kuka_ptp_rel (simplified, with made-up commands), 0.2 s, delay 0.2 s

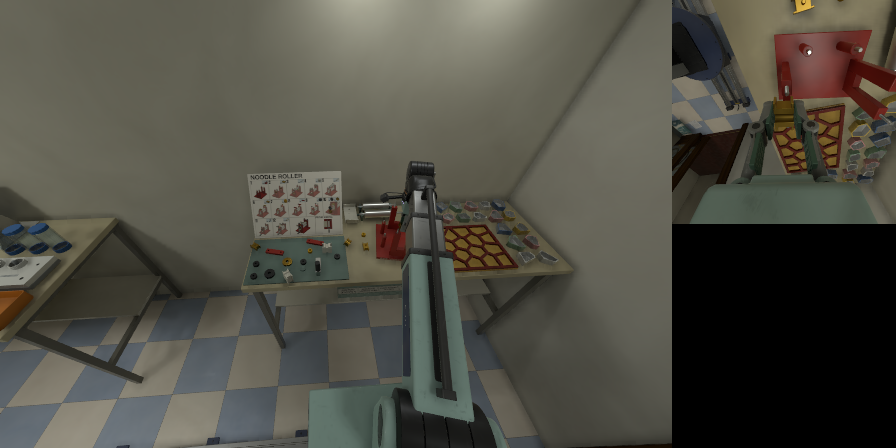R joints 13 103 87 66 0 -103 87, 634 -134 194, 0 1 -100, 98 -18 0, 24. Torso joints 605. Base. Camera 37 164 791, 72 -5 -69, -6 -100 0

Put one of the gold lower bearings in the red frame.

PTP_REL {A1 -0.04, A2 -0.68, A3 -0.5, A4 -0.4, A5 0.00, A6 0.67, A7 0.04}
GRIP(13.3)
